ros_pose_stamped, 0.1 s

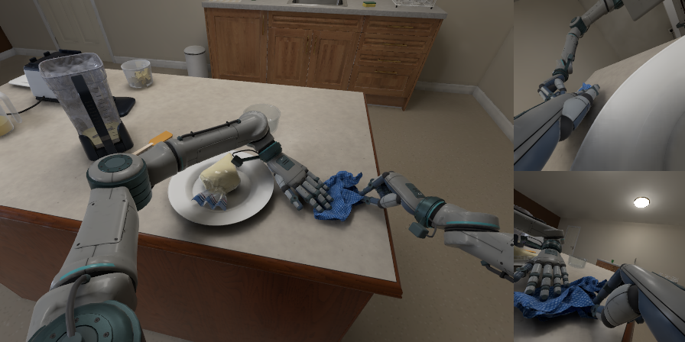R 628 99 936, 3 67 -75, 64 56 53, 0, tips 12 40 123, 18 50 119, 7 33 71, -8 29 64, -17 31 57. L 549 248 876, -1 -24 -97, 8 97 -24, 27, tips 56 -104 74, 27 -141 91, 4 -149 97, -18 -142 92, -39 -121 81. Camera 117 49 1419, 59 44 -68, 59 -81 0
right_pose: {position: {x: 0.6277, y: 0.0993, z: 0.9357}, orientation: {x: -0.321, y: -0.877, z: -0.340, w: 0.106}}
right_gripper: {position: 0.0000}
right_thumb: {thumb_x: 0.0124, thumb_y: 0.0398, thumb_z: 0.1232}
right_index: {index_x: 0.0177, index_y: 0.0503, index_z: 0.1194}
right_middle: {middle_x: 0.0068, middle_y: 0.0332, middle_z: 0.0711}
right_ring: {ring_x: -0.0076, ring_y: 0.0289, ring_z: 0.0641}
right_little: {little_x: -0.0171, little_y: 0.0308, little_z: 0.0567}
left_pose: {position: {x: 0.5489, y: 0.2482, z: 0.8763}, orientation: {x: -0.039, y: -0.992, z: 0.121, w: 0.001}}
left_gripper: {position: 0.0266}
left_thumb: {thumb_x: 0.0558, thumb_y: -0.1037, thumb_z: 0.0740}
left_index: {index_x: 0.0268, index_y: -0.1412, index_z: 0.0911}
left_middle: {middle_x: 0.0045, middle_y: -0.1495, middle_z: 0.0966}
left_ring: {ring_x: -0.0180, ring_y: -0.1424, ring_z: 0.0917}
left_little: {little_x: -0.0393, little_y: -0.1207, little_z: 0.0808}

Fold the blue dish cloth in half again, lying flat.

right_pose: {position: {x: 0.6277, y: 0.0993, z: 0.9347}, orientation: {x: -0.321, y: -0.877, z: -0.340, w: 0.107}}
right_gripper: {position: 0.0001}
right_thumb: {thumb_x: 0.0171, thumb_y: 0.0592, thumb_z: 0.1152}
right_index: {index_x: 0.0196, index_y: 0.0382, index_z: 0.1144}
right_middle: {middle_x: 0.0070, middle_y: 0.0330, middle_z: 0.0701}
right_ring: {ring_x: -0.0078, ring_y: 0.0292, ring_z: 0.0629}
right_little: {little_x: -0.0164, little_y: 0.0308, little_z: 0.0578}
left_pose: {position: {x: 0.5489, y: 0.2482, z: 0.8863}, orientation: {x: -0.039, y: -0.992, z: 0.121, w: 0.001}}
left_gripper: {position: 0.0268}
left_thumb: {thumb_x: 0.0559, thumb_y: -0.1037, thumb_z: 0.0740}
left_index: {index_x: 0.0268, index_y: -0.1413, index_z: 0.0913}
left_middle: {middle_x: 0.0040, middle_y: -0.1488, middle_z: 0.0973}
left_ring: {ring_x: -0.0179, ring_y: -0.1427, ring_z: 0.0917}
left_little: {little_x: -0.0398, little_y: -0.1204, little_z: 0.0814}
